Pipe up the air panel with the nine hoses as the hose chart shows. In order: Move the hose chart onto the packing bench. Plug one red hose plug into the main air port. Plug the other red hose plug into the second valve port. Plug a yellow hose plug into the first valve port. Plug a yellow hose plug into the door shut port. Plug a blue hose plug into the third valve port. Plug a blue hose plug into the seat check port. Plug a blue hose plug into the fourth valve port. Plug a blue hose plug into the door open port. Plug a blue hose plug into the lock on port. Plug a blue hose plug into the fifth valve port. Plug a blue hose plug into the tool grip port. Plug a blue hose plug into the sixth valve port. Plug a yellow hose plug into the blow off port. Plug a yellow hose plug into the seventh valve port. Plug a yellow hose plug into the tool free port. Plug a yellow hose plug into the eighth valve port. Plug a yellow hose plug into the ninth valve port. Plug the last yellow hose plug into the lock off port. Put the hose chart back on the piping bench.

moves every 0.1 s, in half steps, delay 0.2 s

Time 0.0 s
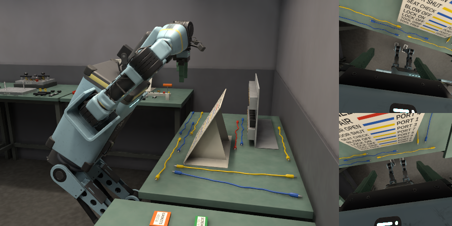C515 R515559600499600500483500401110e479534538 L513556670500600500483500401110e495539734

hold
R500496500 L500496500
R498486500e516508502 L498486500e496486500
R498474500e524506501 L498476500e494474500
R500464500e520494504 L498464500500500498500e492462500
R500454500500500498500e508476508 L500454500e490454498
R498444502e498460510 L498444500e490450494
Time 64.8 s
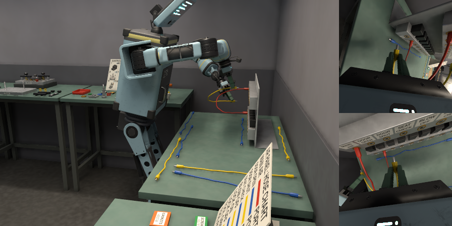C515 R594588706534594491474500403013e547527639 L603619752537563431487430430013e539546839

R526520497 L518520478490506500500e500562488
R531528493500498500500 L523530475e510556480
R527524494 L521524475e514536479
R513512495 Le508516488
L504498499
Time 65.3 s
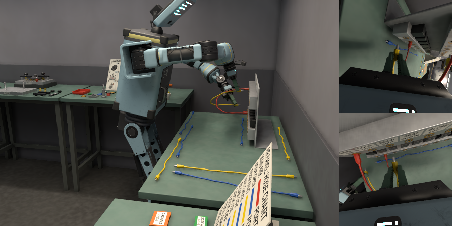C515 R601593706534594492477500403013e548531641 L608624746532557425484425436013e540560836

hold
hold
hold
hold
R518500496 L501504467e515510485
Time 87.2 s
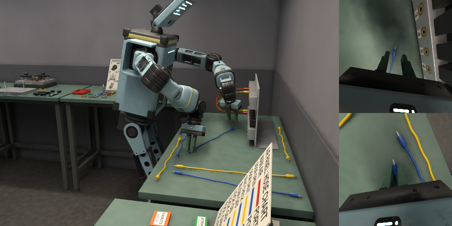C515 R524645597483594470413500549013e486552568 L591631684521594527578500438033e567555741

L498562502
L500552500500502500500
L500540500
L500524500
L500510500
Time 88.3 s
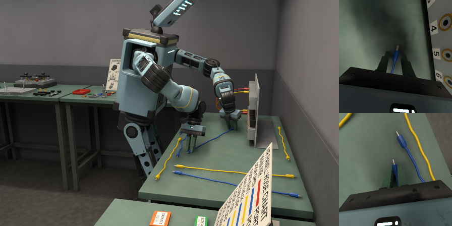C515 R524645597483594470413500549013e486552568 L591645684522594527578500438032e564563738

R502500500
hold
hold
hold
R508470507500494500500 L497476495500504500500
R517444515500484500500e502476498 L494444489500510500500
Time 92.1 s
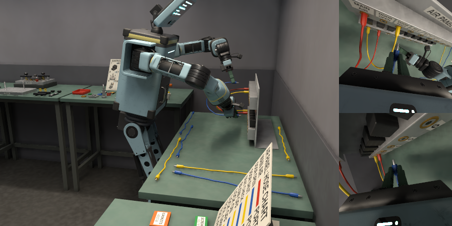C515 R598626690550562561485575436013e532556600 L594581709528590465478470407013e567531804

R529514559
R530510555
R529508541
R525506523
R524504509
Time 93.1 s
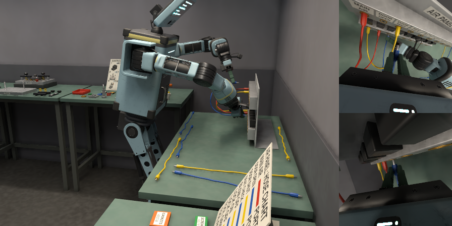C515 R610630704550561561485576436013e542556618 L594581709528590465478470407013e567531804

hold
hold
R519500484495506497500 L502500500
R532500475493508497500
R530502475495508497500
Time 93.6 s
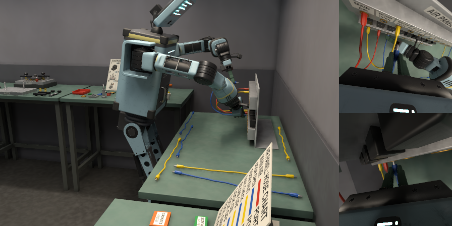C515 R611630704550562561485576436013e543554620 L593581709528589465478470407013e567531804

R532502475
R534500475
R537500472
hold
R528502478
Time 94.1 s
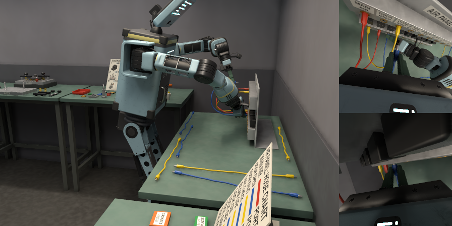C515 R613629704550562561485575436013e543553622 L593581710528589465478470407013e567531804

hold
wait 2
R510502490498504498500
R498504500500502500500
R495504503
R495504503502500500500
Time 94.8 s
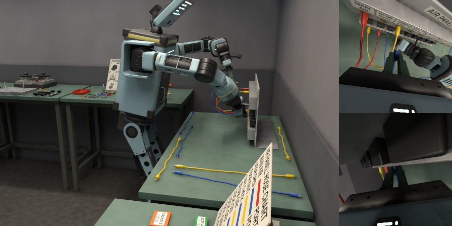C515 R614629703550562560485575435013e544552622 L593581710528589465478470407013e567531804

hold
hold
R495504503500500502520
hold
hold
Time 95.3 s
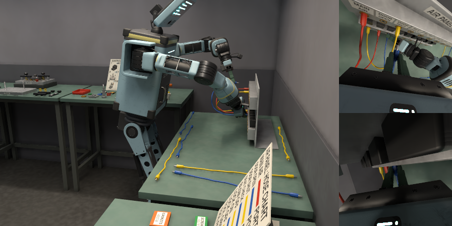C515 R614629704551561561485575436013e543554621 L594581709527590465478470407013e567531804

hold
hold
hold
R478482484
R456464464 L501502494502500500500
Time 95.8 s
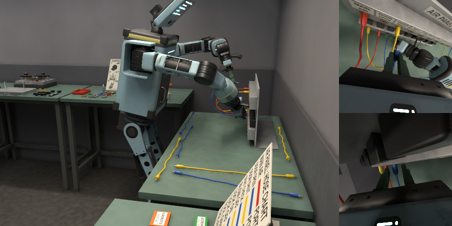C515 R613630704550561561485576436033e543555621 L594581709528589465478470407013e567531804

R442456438500500500500e463474412 L500512469512500498500
R437458421498500500500e455464409 L500526441525500495500e531480404
R436464409494500501500 L505538427537500490500
R438470407492498502500 L512542430541500489500
R438476411491498504500 L525542454527500492500
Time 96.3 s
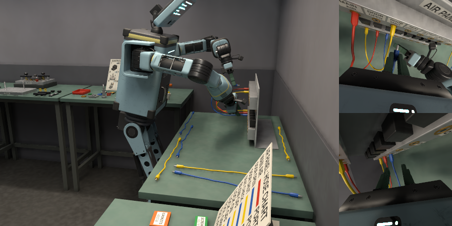C515 R600621690550562560484574435033e535550603 L594585701530592476477483404013e571529794

R445476422491500504500e447452442 L534534479511500496500
R466486454e464474465 L526522497
R488496484e487490488
Re500496500
hold
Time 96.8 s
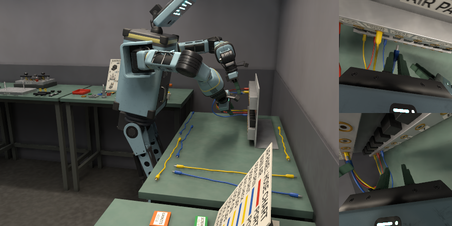C515 R587615671549567555483570430033e521540586 L600594693534594492477501403013e574530772

hold
hold
hold
L500498500
hold
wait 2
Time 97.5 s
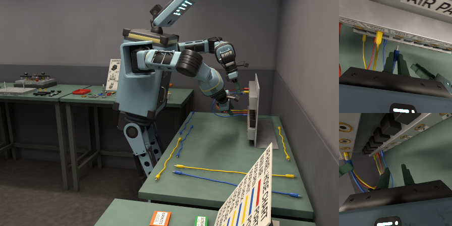C515 R587615671549567555483570430033e521539586 L600594693534594492477500403013e574530772

L516502497
L529504494
L533504493
L529502494
R500498500 L518500496
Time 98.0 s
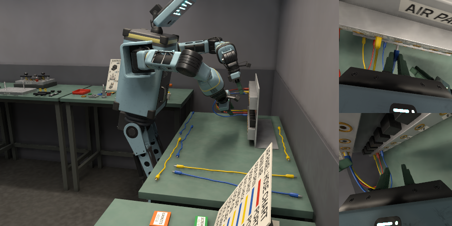C515 R587615671549567555483570430033e521539586 L604594692534594492477500403013e574530771

hold
hold
hold
L520496498497498495500
L532492497496498491500
L532492497
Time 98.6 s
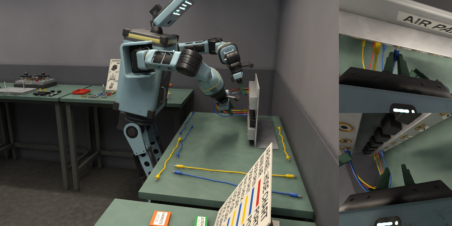C515 R587615671549567555483570430033e521539586 L606594691533594492477500403013e574531770

L532494495
L530492498
L531492500498498490500
hold
hold
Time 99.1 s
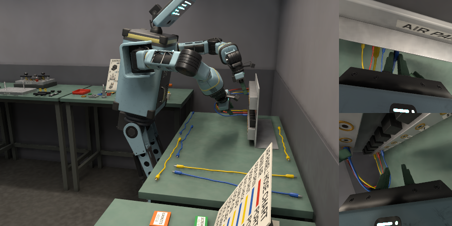C515 R587614671549567555483570430033e521539586 L609594691534594492477500403013e574532769

L530492498498498492500
hold
hold
L512496500497500496500
L496498501498500500500
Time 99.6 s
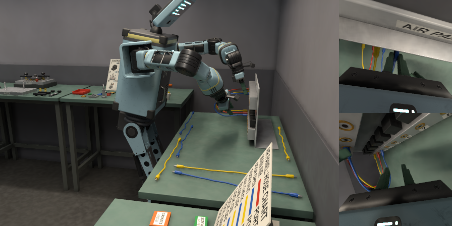C515 R586614671549567555483570430033e521539586 L609594691534594492477500403013e574532769

L492500502500500500500
hold
L494500501500500502500
hold
hold
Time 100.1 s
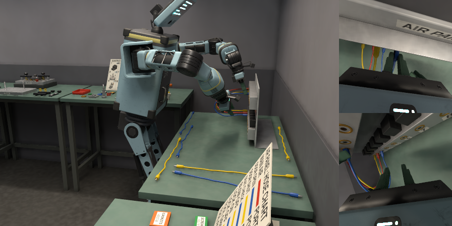C515 R587615671549567556483570430033e522539586 L609594691535593492477500403013e574531770

L492500502500500502520
hold
hold
hold
hold
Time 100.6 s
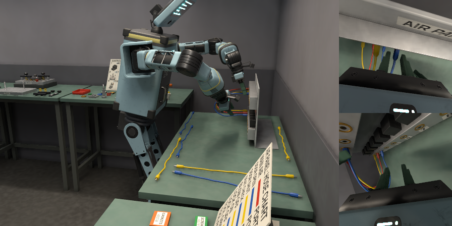C515 R587615671549567555483570430033e521539586 L608594691534594492477500403033e574532770

hold
R500500500
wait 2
R486502464 L480468504500496500500
R472504426498504500500 L459442509500486502500
R465506403496524499500 L428450509501460504500
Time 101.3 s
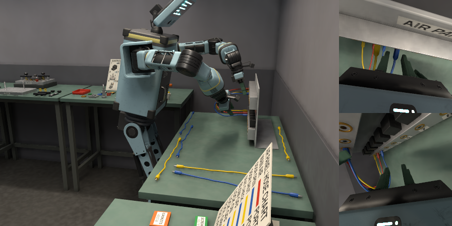C515 R587615671549567555483570430033e521539586 L608594691533594492477500403033e574532770

R469510398492546500500 L401482506502434508500
R474510397484566503500e422558457 L380504504500424510500e496484462
R480504404479576506500e459534482 L368516505498422511500e496490460
R473504410477580509500e489522496 L362520506496422509500
R460508408478582513500e505514503 L362520502494422509500
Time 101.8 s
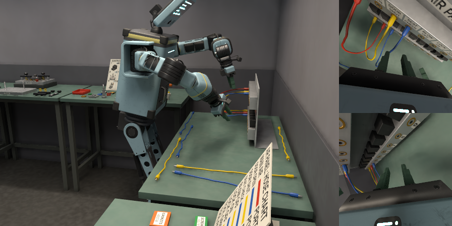C515 R579617647562571534461565434033e502547573 L586586693529596505519500402033e573524766

R440510398479580519500e500506502 L369542501493428508500
R420510392482576522500e489500496 L384570500495438507500
R404512393484570524500e473498487 L398596499495448507500
R395512397487564525500e459496482 L412608498495454505500
R387508407491556524500e446492478 L422610500495454503500
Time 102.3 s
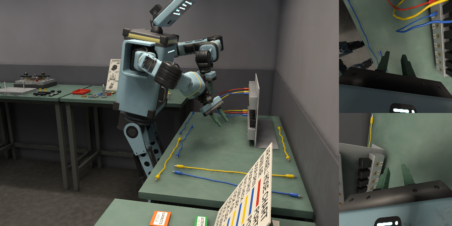C515 R565619620553581474416546469033e498550572 L552596694514598515576499435033e572529755

R378510415493550526500 L431612500495456503500
R375510428497536525500 L453602500494466501500
R375506438499524525500 L479582498496478499500
R372510445501514526500 L492550500498490500500
R380518452504506528500
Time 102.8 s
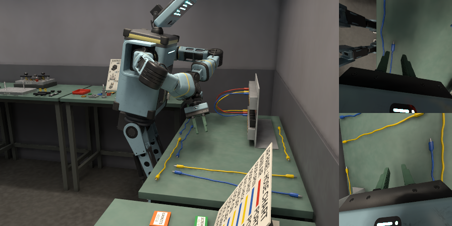C515 R535621596516585451404525511033e481548566 L533626694505599515595500470033e571549747

R415540467503500526500
R456556485503500522500
R485542495503500514500
hold
hold
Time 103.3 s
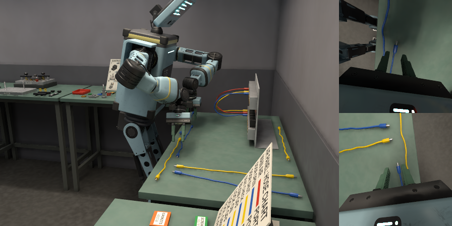C515 R509629586494588452401502517033e462547565 L531632694504599514597500474033e570554746

L498500500
hold
R500500500
L502502500
hold
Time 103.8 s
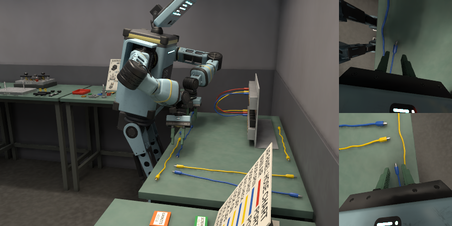C515 R509631586492588453401500517033e463548565 L532632694504599514597500474033e570554746

hold
hold
R505526505500502500497 L499526506500494500500
R510550510500504500500 L498552511500490500500
R508560509e552520505 L500560508
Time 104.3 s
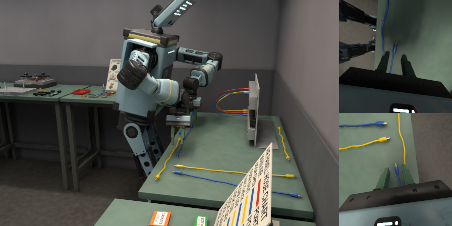C515 R509632586492588453401500517033e463548565 L532632694504599514597500474033e570554746

R505554505 L501554504
R502540502 L498540502
R498526500 L498524500
R500510500 L500510500
hold
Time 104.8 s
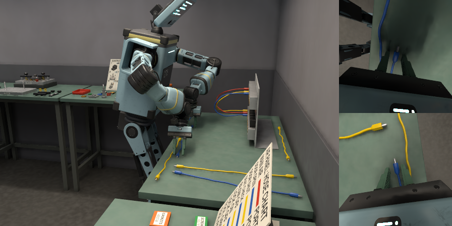C515 R510645587491588453402500519030e473552565 L532646696503599515598500478032e568562747

L500508500500498500500
R500504500500500500471 L500508500500498500468
hold
L500508500500500498500
hold
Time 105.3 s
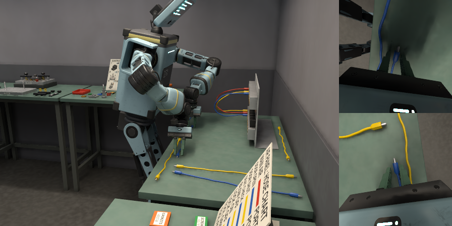C515 R510645588491587452402500519015e474553566 L531646696502599514598501479021e568562747

hold
L504508499
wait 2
R503476505502494500500 L502478491500504498500
R513446514502486498500 L503446487500512498500
R548432523500464492500 L515416495502526500500
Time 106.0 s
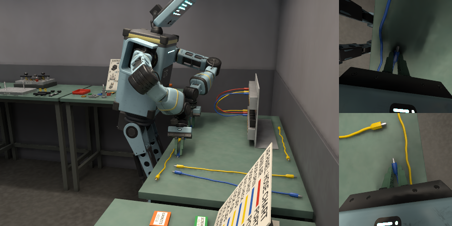C515 R510645588491587452402500519013e474553566 L531646696503599514598501479013e568562747

R582438532500446488500 L530402508502540502500e518418517
R608444539499444484500 L543396518500540502500
R619446541501450484500 L547394521500534500500
R617450541503456485500 L548398525502530500500
R617452543505460487500e553482507 L548398525502530500500
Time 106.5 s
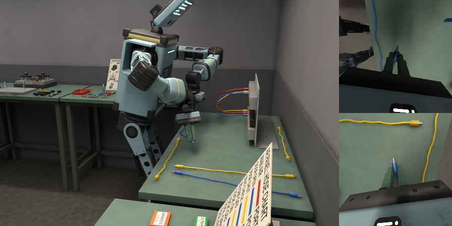C515 R529629595518587455403509479013e474549565 L538621697507599513588500452013e572546750

R616454549507460486500e553480509 L552404526500530498500
R618456555509456484500e547484511 L559412527497532496500
R614464566511450483500e543488511 L563426530495536495500
R610472575513448483500e546492513 L568442531492540493500
R602480589517444482500e544496515 L576462533490544492500
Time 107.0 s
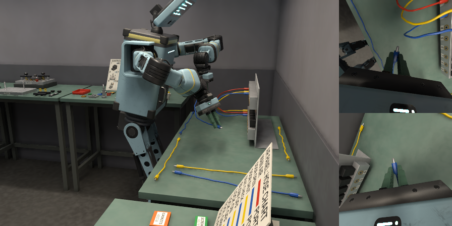C515 R561616609545585473421524444013e487545567 L553596703513599508570496428013e573527767

R589492604521440483500e544502517 L583482534488548492500
R568498619525442485500e543508520 L585490535486552493500
R545506628528446486500e546516523 L585494535485554495500
R518510633528456488500e544524524 L584492531485552495500
R495516634529468490500 L579494528483548497500
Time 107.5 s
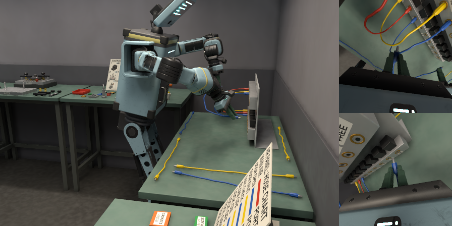C515 R585613636561578516463546419013e500545572 L574588712519597489532483407013e571525791

R485518632531482492500 L574492523481550498500
R485524624531494493500 L571498518480550500500
R510538598529500494500 L571518506482542502500
R540548565525500495500e517586543 L569538496484530501500
R550546535516500497500e512568540 L555542489
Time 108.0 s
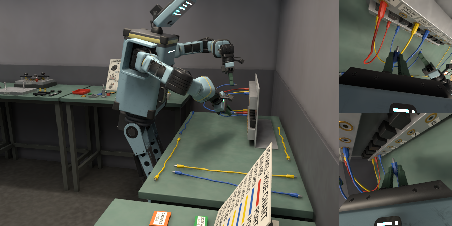C515 R584617671561564548484569429013e511558580 L595587718510593465488466407013e565533810

R543538518e511546532 L539534490498504498500
R522520508e506524519 L519518494
R504510501
R500502498 L500500500500500500500
hold
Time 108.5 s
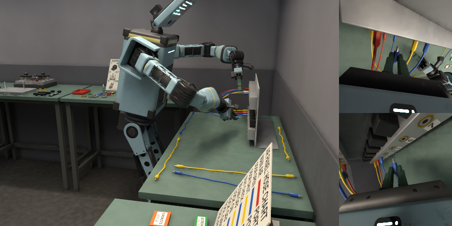C515 R594626678562557553485575436013e515573589 L606595716507591459479461410013e567540807

hold
hold
hold
R511506524 L516498497
R524512548 L531498493
R528514557 L537500492
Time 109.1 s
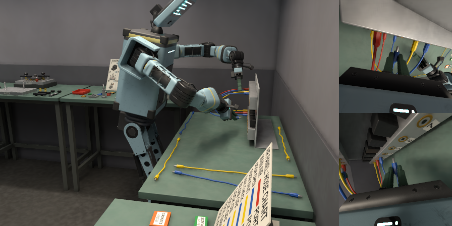C515 R594626678562558553485575436013e515573589 L606595716507591459479461410013e567540806

R527512554 L531500493
R525508542 L517498494
R524506526 L510498498
R524502509
R524502499
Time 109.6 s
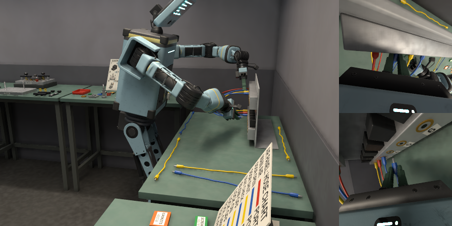C515 R601629691562558553485575436013e523578601 L612594715505591459479461410013e569541802

R525502495
R523502495
R516500497
hold
hold
